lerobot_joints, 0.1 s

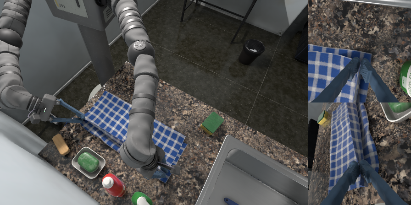R joints 68 -9 -65 48 -98 77 -44, 553 279 52, -23 80 -56, 80 -17 -57, 2. L joints 89 44 -94 28 -138 99 33, 631 685 51, -2 37 -93, 97 -21 -10, 2. Camera 744 660 774, -46 -14 -87, -36 93 4
{"right_j1.pos": 67.6, "right_j2.pos": -8.6, "right_j3.pos": -64.5, "right_j4.pos": 47.9, "right_j5.pos": -98.0, "right_j6.pos": 77.0, "right_j7.pos": -43.5, "right_grip.pos": 1, "left_j1.pos": 88.9, "left_j2.pos": 43.9, "left_j3.pos": -94.2, "left_j4.pos": 28.2, "left_j5.pos": -137.8, "left_j6.pos": 99.3, "left_j7.pos": 32.6, "left_grip.pos": 1}

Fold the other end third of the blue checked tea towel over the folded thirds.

{"right_j1.pos": 67.7, "right_j2.pos": -8.5, "right_j3.pos": -64.7, "right_j4.pos": 48.1, "right_j5.pos": -98.1, "right_j6.pos": 77.1, "right_j7.pos": -43.4, "right_grip.pos": 0, "left_j1.pos": 88.9, "left_j2.pos": 43.9, "left_j3.pos": -94.2, "left_j4.pos": 28.2, "left_j5.pos": -137.9, "left_j6.pos": 99.2, "left_j7.pos": 32.7, "left_grip.pos": 0}
